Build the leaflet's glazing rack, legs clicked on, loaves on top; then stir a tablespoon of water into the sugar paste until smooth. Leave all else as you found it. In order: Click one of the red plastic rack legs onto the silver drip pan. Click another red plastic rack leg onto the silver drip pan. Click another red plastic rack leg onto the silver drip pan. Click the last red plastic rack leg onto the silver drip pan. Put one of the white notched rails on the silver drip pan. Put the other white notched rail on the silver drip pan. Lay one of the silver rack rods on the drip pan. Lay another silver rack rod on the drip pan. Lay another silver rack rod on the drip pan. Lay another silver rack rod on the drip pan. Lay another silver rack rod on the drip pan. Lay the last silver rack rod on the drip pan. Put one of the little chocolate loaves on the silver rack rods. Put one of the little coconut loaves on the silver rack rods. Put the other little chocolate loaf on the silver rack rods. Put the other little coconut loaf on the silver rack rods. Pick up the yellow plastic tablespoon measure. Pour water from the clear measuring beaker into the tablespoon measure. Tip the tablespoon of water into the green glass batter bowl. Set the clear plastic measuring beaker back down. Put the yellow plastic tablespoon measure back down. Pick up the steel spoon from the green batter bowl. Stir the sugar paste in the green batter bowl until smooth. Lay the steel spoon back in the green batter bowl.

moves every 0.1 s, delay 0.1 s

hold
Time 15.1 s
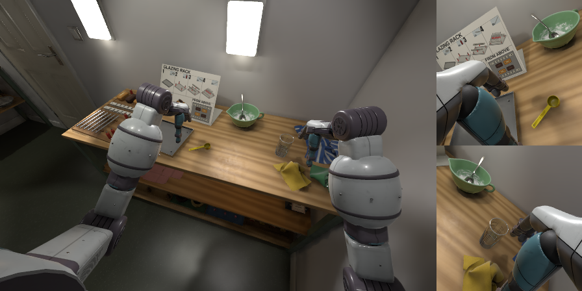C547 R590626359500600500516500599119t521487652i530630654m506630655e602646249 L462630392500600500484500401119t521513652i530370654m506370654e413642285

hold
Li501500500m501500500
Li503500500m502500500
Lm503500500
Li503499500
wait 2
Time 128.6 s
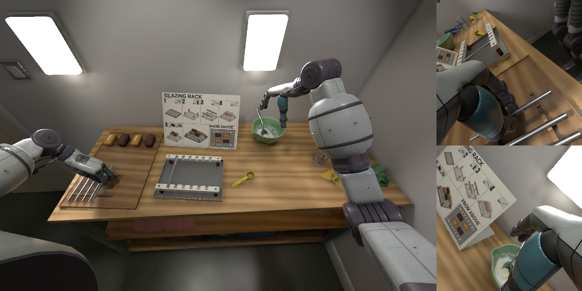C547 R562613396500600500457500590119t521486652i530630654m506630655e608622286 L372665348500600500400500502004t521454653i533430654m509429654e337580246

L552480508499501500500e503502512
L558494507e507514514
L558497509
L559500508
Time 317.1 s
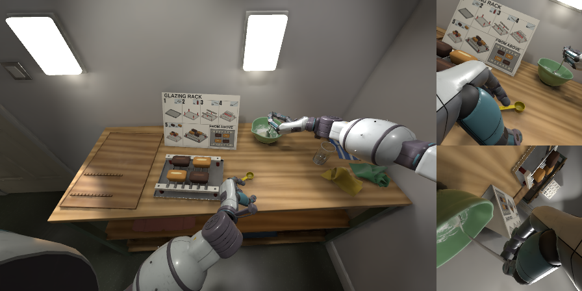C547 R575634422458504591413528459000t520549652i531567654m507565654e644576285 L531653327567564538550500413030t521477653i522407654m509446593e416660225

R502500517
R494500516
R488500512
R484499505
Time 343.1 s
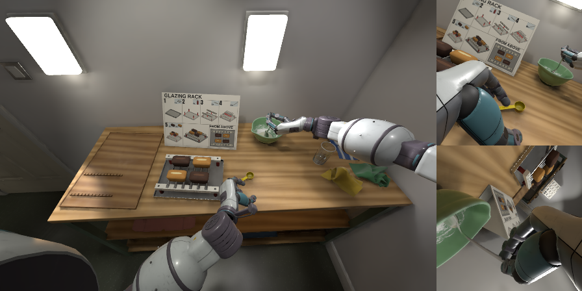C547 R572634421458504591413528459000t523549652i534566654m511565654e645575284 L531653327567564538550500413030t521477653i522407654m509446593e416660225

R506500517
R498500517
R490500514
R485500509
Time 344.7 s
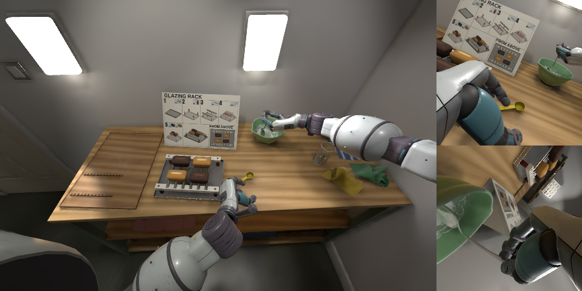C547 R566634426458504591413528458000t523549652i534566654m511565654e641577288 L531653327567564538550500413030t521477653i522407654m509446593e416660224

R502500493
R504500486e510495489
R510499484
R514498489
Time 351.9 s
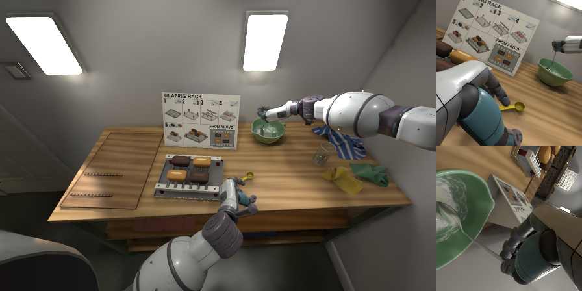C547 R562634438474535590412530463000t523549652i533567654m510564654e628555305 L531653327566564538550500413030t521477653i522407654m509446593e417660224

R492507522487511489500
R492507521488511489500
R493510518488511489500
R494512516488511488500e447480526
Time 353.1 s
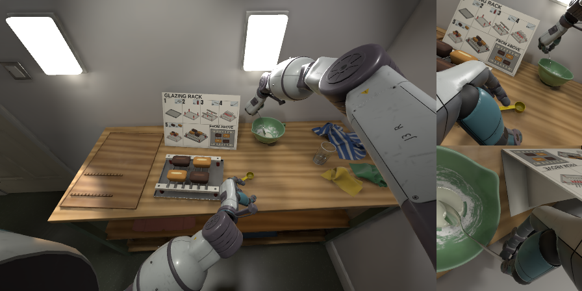C547 R559649458535566567422560482000t523549652i533567654m510564654e573548330 L531653327566564538550500413030t521477653i522407654m509446593e417660224

R500503502499502497500e491507501
R499503500
hold
Ri498488495
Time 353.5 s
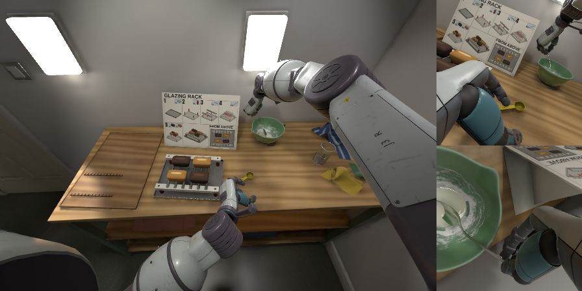C547 R559651458539565565424562483000t523549652i533566654m510565654e570550330 L531653327566564538550500413030t521477653i522407654m509446593e417660224

hold
hold
hold
hold
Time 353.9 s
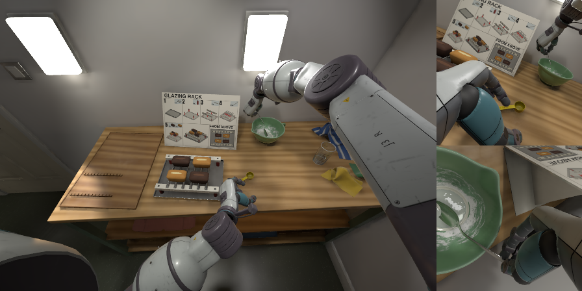C547 R558651458539565565424562483000t523549652i534566654m510565654e570550330 L531653326567564538550500413030t521477653i522407654m509446593e417660224

hold
hold
hold
hold
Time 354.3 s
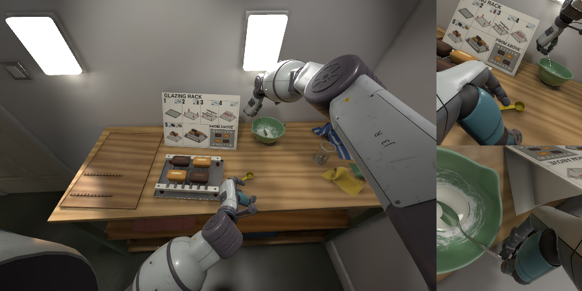C547 R558651458539565565424562483000t523549652i534566654m510565654e570550330 L531653326567564538550500413030t521477653i522407654m509446593e416660224

hold
hold
Rt501517494i498494498m498491495
Rt500499500i500499500m500499500
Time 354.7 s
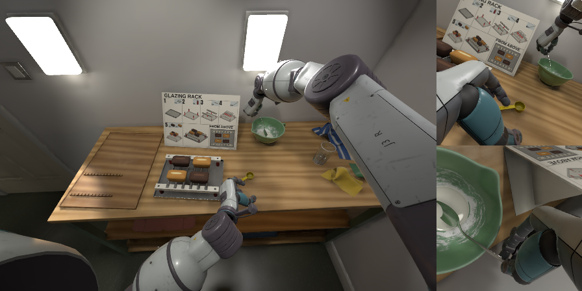C547 R558651458539565565424562483000t523549652i534566654m510565654e570550330 L531653327567564538550500413030t521477653i522407654m509446593e417660224

Ri500501500m500501500
hold
Rt500500499i500501499m500501499
Ri500501500
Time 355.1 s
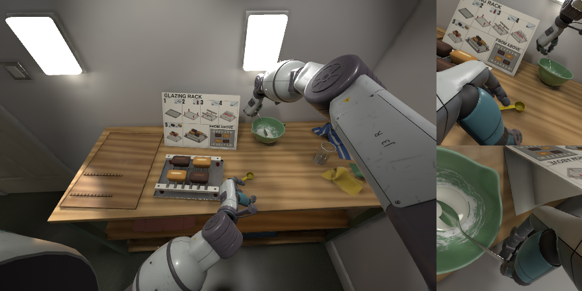C547 R558651458539565565424562483000t523546653i534568654m510567655e570550330 L531653326567564538550500413030t521477653i522407654m509446593e417660224

Rt500496500i500505500m500505500
Rt499491500i500510500m500512500
Rt499487500i499513500m499514500
Rt499491501i499509501
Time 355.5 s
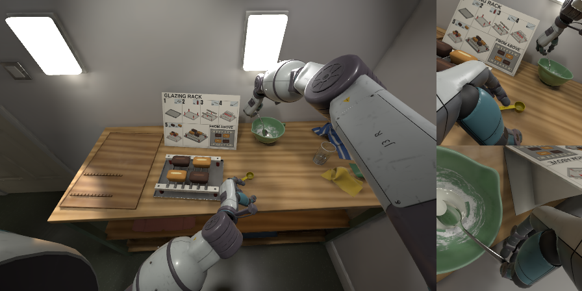C547 R558651458539565565424562483014t522541652i534575654m510575654e570550330 L531653326567564538550500413030t521477653i522407654m509446593e417660224

Rt499496501i500504501
hold
Ri500499500
hold
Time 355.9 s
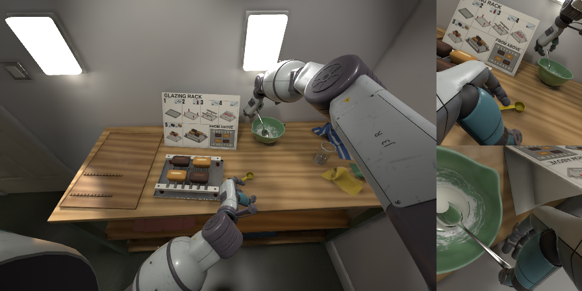C547 R558651458539565565424562483027t521534653i534582655m509582654e570550330 L531653326567564538550500413030t521477653i522407654m509446593e417660224

hold
hold
R500499499
R499497498500499502500
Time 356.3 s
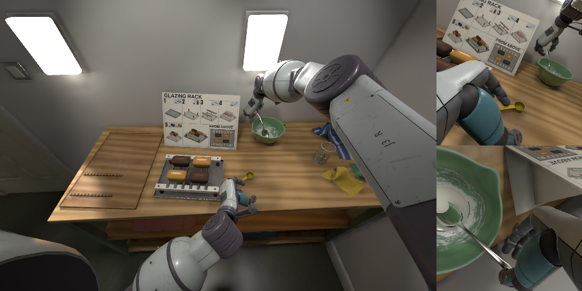C547 R558651458539565565424562483026t521534653i534581655m509582654e570549330 L531653326567564538550500413030t521477653i522407654m509446593e417660224

R499494494500496504500e520494496
R499490489499492507500e535492493
R499482482500491508500e548482489
R500475475502491507500e557471485
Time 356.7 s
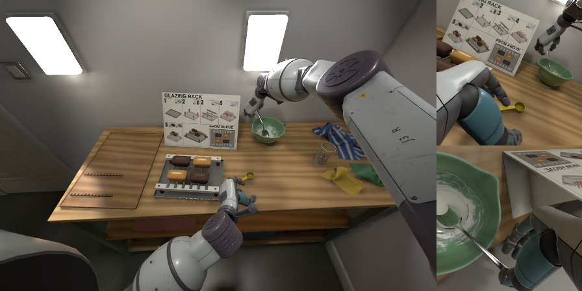C547 R558649456532567567422558479026t521534653i534581655m509582654e578547329 L531653327567564538550500413030t521477653i522407654m509446593e417660225

R504470469504493505500e561468479
R511472466505494503500e562476474
R517475465505495502500e559479471
R522477463504496502500e553477470
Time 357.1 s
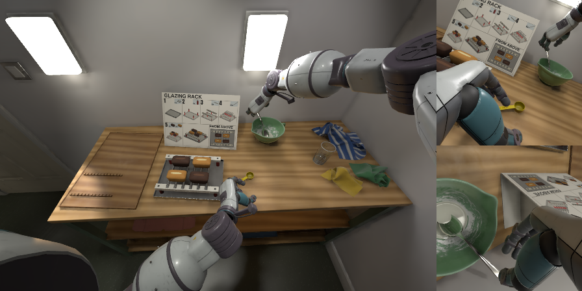C547 R559638444520565573420554474026t521534653i534581655m509582654e602535321 L531653327567564538550500413030t521477653i522407654m509446593e416660225

R525478463503496502500e549476468
R525477464504496501500e549484465
R525480463504496501500
R525479462504496501500e546492460
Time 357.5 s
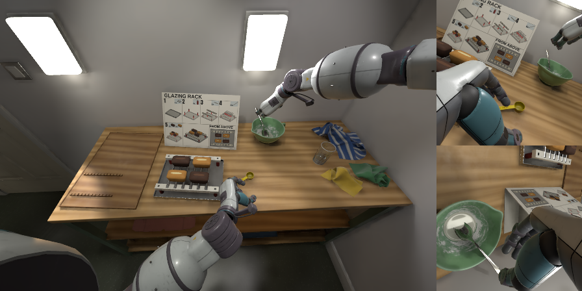C547 R570627427514560579421555473026t521534653i534581655m509582654e628524304 L531653327567564538550500413030t521477653i522407654m509446593e416660224

R524477464503497501500e543496459
R521482466503497501500e537498463
R516487473502497501500e527496470
R511490481502498501500
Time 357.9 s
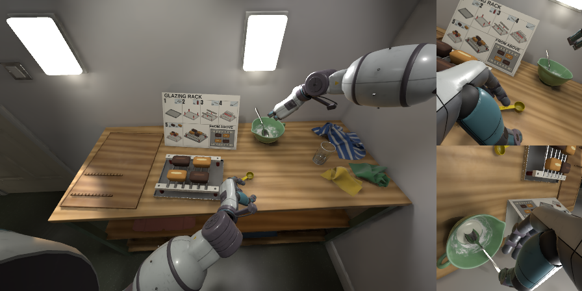C547 R579619413510556583422555472026t521534653i534581655m509582654e643522290 L531653327567564538550500413030t521477653i522407654m509446593e416660225

R507491490
hold
hold
hold
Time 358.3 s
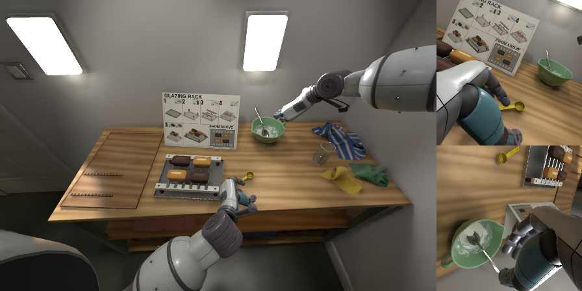C547 R581616409508554583422555472026t521534653i534581655m509582654e646521286 L531654327567564538550500413030t521477653i522407654m509446593e416660225

hold
hold
hold
hold
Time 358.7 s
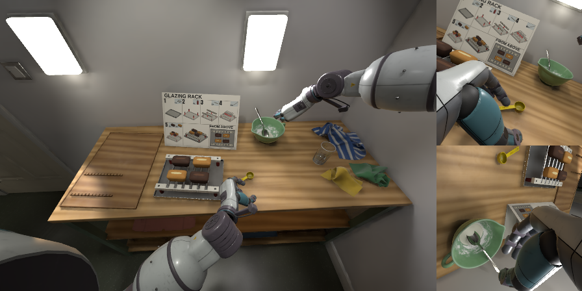C547 R581616409509555583422555472026t521534653i534581655m509582654e645521286 L531653327567564538550500413030t521477653i522407654m509446593e416660225

hold
hold
hold
hold
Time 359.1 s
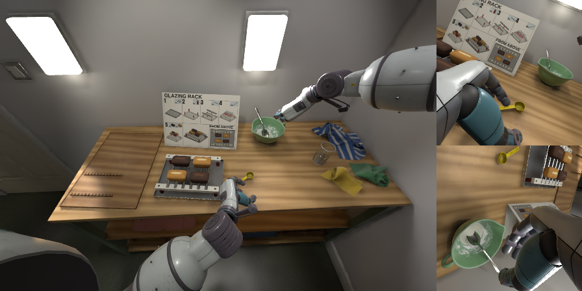C547 R581616409509555583422555472026t521534653i534581655m509582654e645521286 L531653327567564538550500413030t521477653i522407654m509446593e416660225

hold
hold
R500500500500499500500
hold
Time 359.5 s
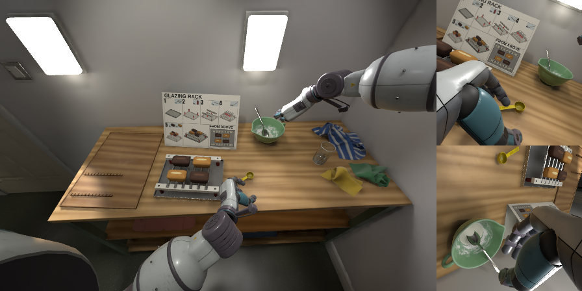C547 R581616409509555583422555472026t521534653i534581655m509582654e645521286 L531653327567564538550500413030t521477653i522407654m509446593e416660225

hold
hold
hold
hold
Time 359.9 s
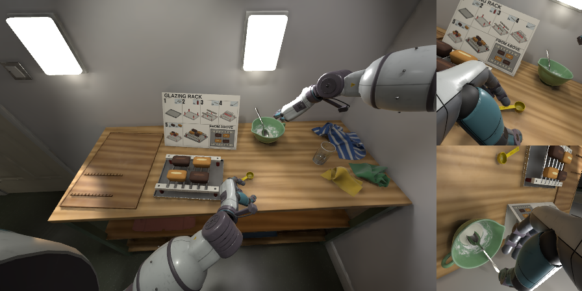C547 R581616409508555583422555471026t521534653i534581655m509582654e646521286 L531653327567564538550500413030t521477653i522407654m509446593e417660225

done
